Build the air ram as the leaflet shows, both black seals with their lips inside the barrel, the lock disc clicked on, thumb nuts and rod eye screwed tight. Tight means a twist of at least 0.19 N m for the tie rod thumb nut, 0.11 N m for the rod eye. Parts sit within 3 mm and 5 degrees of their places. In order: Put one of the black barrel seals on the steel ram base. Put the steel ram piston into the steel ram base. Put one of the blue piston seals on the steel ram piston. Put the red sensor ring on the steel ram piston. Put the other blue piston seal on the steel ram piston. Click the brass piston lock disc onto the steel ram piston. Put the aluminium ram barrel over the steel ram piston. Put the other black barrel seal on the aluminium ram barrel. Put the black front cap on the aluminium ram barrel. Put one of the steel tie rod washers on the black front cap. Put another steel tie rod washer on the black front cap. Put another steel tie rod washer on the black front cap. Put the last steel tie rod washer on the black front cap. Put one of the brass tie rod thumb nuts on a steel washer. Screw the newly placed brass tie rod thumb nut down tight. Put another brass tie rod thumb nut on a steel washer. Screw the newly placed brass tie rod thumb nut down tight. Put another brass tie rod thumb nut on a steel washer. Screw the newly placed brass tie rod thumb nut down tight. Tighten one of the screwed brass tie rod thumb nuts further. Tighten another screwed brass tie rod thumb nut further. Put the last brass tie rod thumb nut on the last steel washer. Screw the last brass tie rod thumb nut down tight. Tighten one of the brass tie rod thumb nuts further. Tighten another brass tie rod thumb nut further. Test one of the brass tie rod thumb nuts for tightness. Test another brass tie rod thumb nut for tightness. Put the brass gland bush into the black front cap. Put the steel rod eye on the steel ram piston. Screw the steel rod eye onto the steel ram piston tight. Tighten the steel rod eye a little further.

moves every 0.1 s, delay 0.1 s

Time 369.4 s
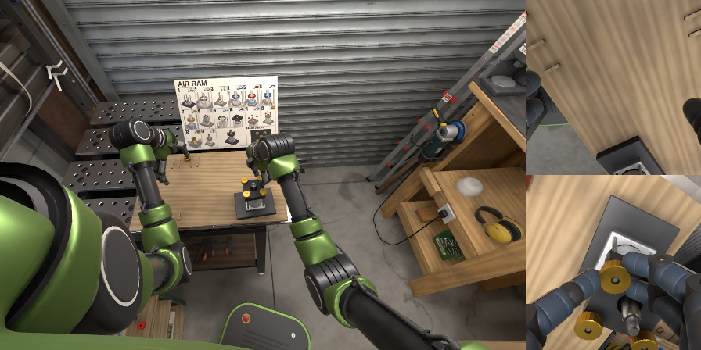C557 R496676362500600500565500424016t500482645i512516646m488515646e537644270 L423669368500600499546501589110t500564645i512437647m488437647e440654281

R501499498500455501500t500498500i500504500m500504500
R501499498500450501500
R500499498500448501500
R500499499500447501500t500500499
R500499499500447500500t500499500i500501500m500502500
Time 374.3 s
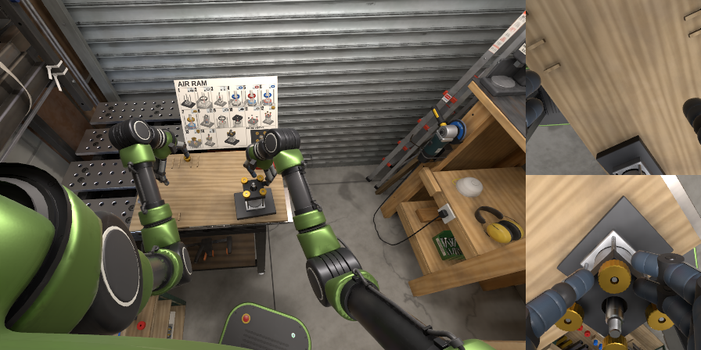C557 R496676362500600500586499449029t500476645i512522646m488522647e538642273 L423669369500600499546501589110t500564645i512437647m488437647e440654281

R499481496500497500500
R497476492500493500500
R491476485500487500500
R487481478500482500500
R484488474500478500500
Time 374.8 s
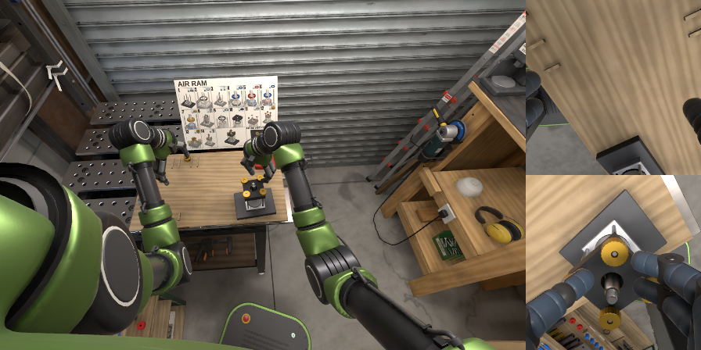C557 R494668359500600500591500458029t500476645i512522646m488522647e537641274 L423669369500600499546501589110t500564645i512437647m488437647e440654281

R483494472500477500500
R482501472500477500500
R482506472500477500500
R486511478500481500500
R491513485499486501500
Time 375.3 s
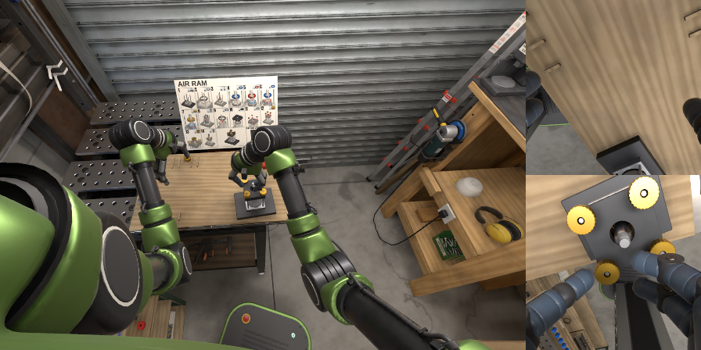C557 R486668348501600501600499490029t500476645i512522646m488522647e535642271 L423669369500600499546501589110t500564645i512437647m488437647e440654281

R496511492
hold
R501501498500499500500
hold
hold
hold
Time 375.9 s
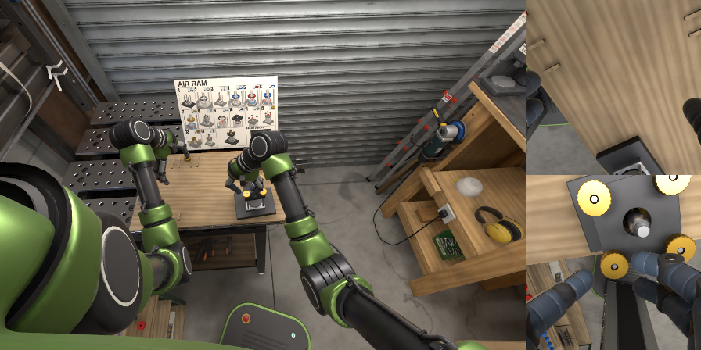C557 R485671345500600500600500500029t500476645i512522646m488522647e534643270 L423669369500600499546501589110t500564645i512437647m488437647e440654281

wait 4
R501505499
R501511499
R501514498
R501513498
R500508499
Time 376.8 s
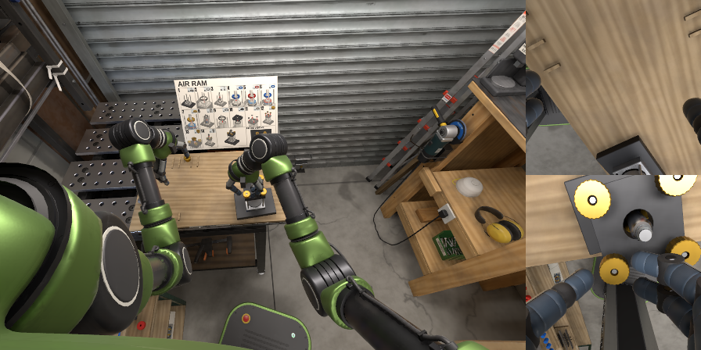C557 R485674345500600500600500499029t500476645i512522646m488522647e535643269 L423669369500600499546501589110t500564645i512437647m488437647e440654281

R500504499
hold
hold
R501499498500501501500t500504500i500497500m500496500
Ri500496500m500495500
Rt500504500i500496500m500495500
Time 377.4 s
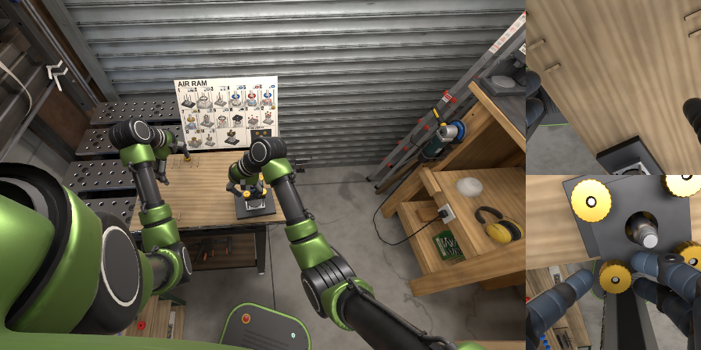C557 R484676345500600500600500499027t500477645i512521646m488522646e535644269 L423669369500600499546501589110t500564645i512437647m488437647e440654281

Rt500504500i500496500m500495500
Rt500504500i500496500m500495500
Rt500505500i500496500m500495500
R500499499501501500500t500504499i500497499m500497499
Rt500513494i500490496m500490496
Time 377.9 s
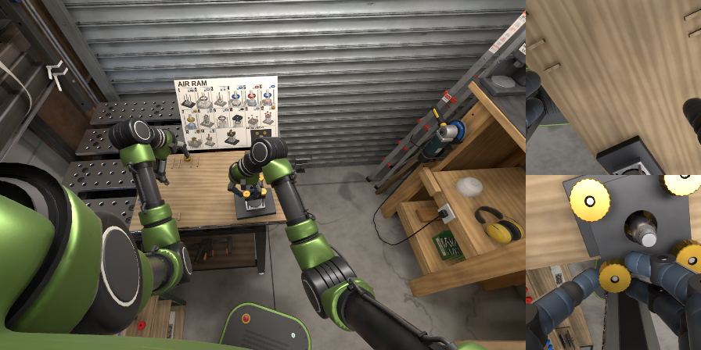C557 R485676346500600500600500498017t500482646i512517647m488515647e535644268 L423669369500600499546501589110t500564645i512437647m488437647e440654281

Rt500522489i500483493m500482492
R501499499500501500500t500524487i500481491m500480490
R501499499500503500500t500524488i500480492m500479491
R501499499500506501500m500480491
R501498499500510501500
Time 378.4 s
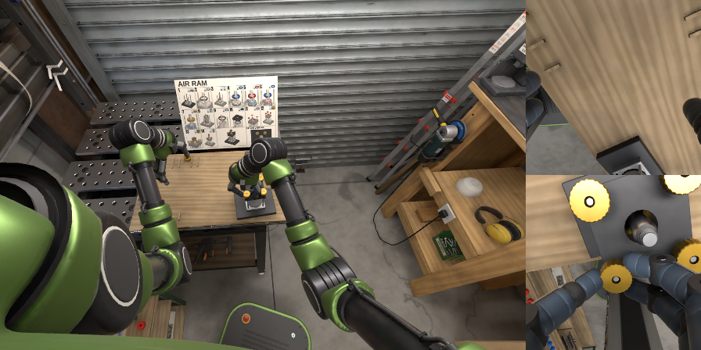C557 R484676345500600500600500496013t500485644i512516646m488514646e535644268 L423669369500600499546501589110t500564645i512437647m488437647e440654281

R501498499500513500500
R501499499500517500500
R501498499501520500500
R501498499501522500500
R502498499501522500500
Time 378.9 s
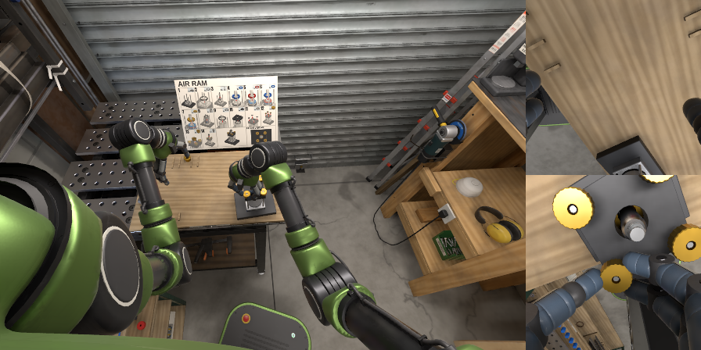C557 R485676346500600500596500470013t500485644i512516646m488514646e536646265 L423669369500600499546501589110t500564645i512437647m488437647e440654281

R502499499500522501500
R502499499500521501500
R502499499500519500500
R502499499501516500500
R502499499501510500500
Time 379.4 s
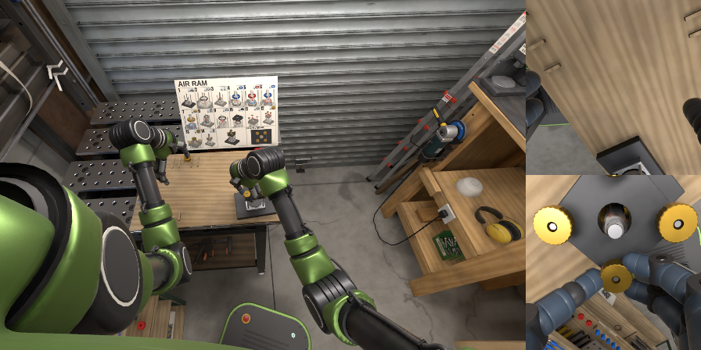C557 R485676346500600500583500444013t500484644i512515646m488514646e536647262 L423669369500600499546501589110t500564645i512437647m488437647e440654281

hold
R502498499500502500500
hold
hold
hold
R502499498500505500500
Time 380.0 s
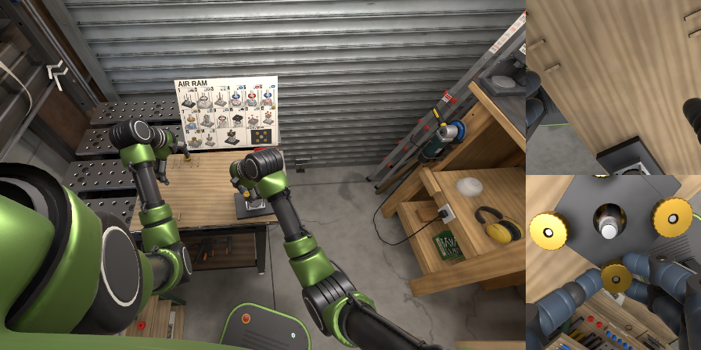C557 R485676346500600500580501440013t500484644i512515646m488514646e536648261 L423669369500600499546501589110t500564645i512437647m488437647e440654281

R502499499500509500500
R502499499500512500500
R502498499501512500500
R502498498501509500500
hold
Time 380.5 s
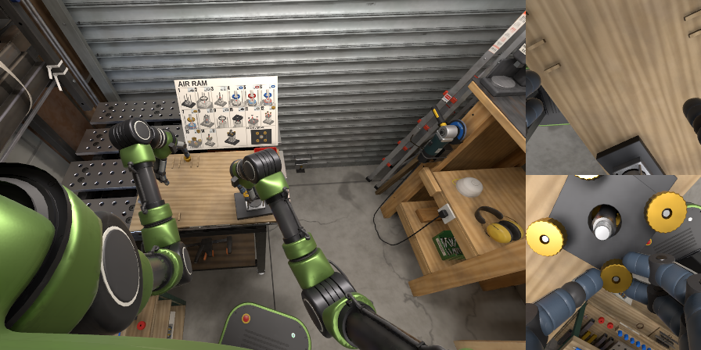C557 R485676346500600501572501431013t500484644i512515646m488514646e536648260 L423669369500600499546501589110t500564645i512437647m488437647e441654281

hold
hold
R502499498500499500500t500517492i500485494m500484494
R502499498500496500500t500506498i500495498m500495498
R502499498500485500500t500499500i500501500m500501500
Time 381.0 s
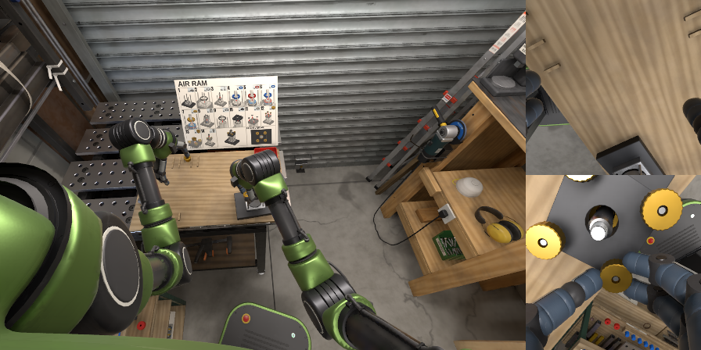C557 R485676346500600501571501430014t500483645i512515646m488514646e536648260 L423669369500600499546501589110t500564645i512437647m488437647e440654281

R501499498500473500500t500499500i500502500m500502500
R501499498500463500500t500498500i500504500m500503500
R501499499500458500500t500498500m500504500
R501499498500457501500t500499499m500503500
R500499498499459501500t500499499
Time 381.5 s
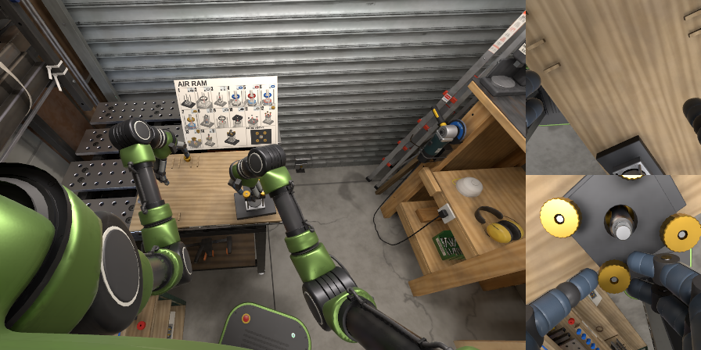C557 R485676346500600501594500467022t500480645i512519646m488518646e536647263 L423669369500600499546501589110t500564645i512437647m488437647e440654281

R500499498499471501500i500501500
hold
R501499498500495500500t500500501i500501500m500502500
Rt500499501
Ri500501500
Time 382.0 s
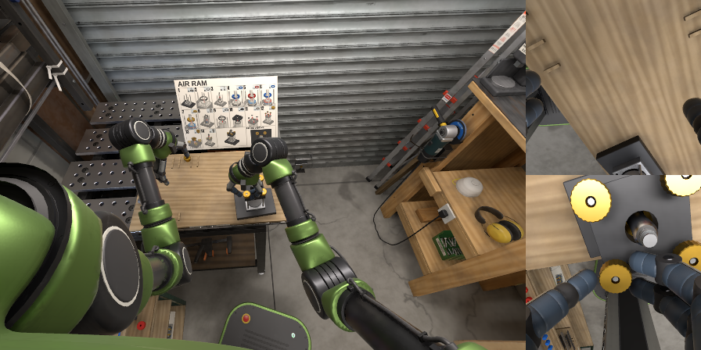C557 R484676345499600500600501499024t500479645i512521646m488520646e535644268 L423669369500600499546501589110t500564645i512437647m488437647e440654281

hold
Rt500504500i500496500m500496500
hold
Rt500504500i500496500m500495500
Rt500504500i500496500m500495500
Rt500499500i500501500m500495500
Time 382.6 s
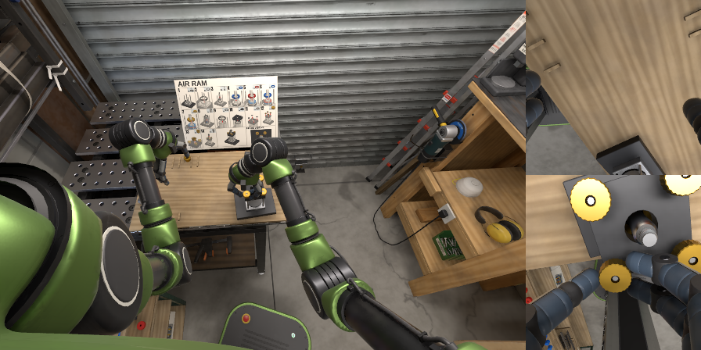C557 R485676345499600500600501499018t500482645i512518647m488516647e535644268 L423669369500600499546501589110t500564645i512437647m488437647e440654281

Rt500501500i500499500m500499500
Rt500510496i500492497m500493497
Rt500520491i500485494m500487494
R500499499500501500500i500486495
R501499499m500487495
R501498499500502500500i500486495
